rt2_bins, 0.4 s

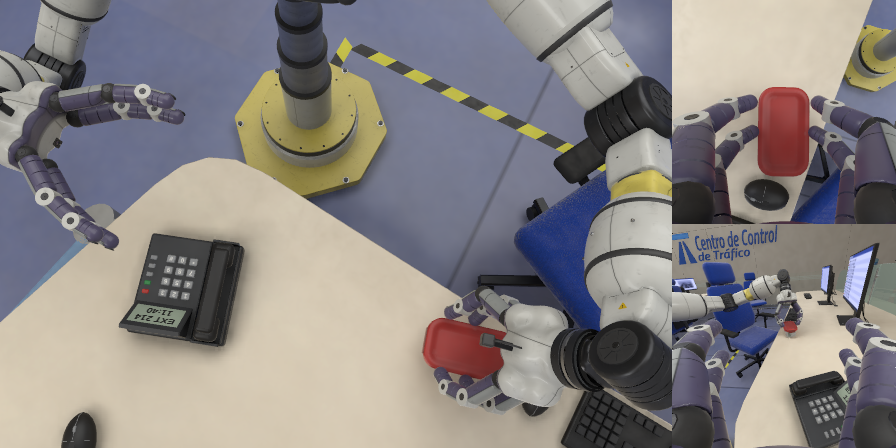R 648 -117 311, 22 97 -7, 97 -23 -5, 202, tips 29 -117 235, 29 116 235, -29 116 235, -29 -116 235. L 817 477 93, -3 -44 -90, -100 6 1, 87, tips 29 56 235, 29 -57 235, -29 -59 235, -29 58 235. Camera 895 253 1031, -28 -5 -96, -17 99 0

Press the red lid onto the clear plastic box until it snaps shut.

0 128 128 128 128 128 128 0 128 128 128 128 128 128 128 128 128 128 128 128 128 128 121 128 128 128 144 128 128 128 128 128 128 128 128 128 128 127 128
